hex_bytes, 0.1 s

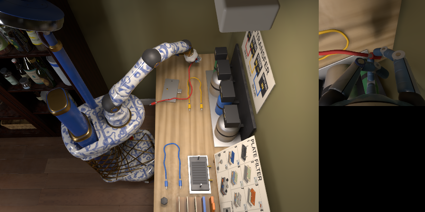R 147 1269 1089, 28 91 30, 63 -41 66, 22, tips 0 28 100, 14 4 142, -14 5 142. Base. Camera 2154, -6 86 50, 100 7 0

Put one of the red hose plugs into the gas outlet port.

79885A7037F775D95BF2F800800800800800800800800800800800800
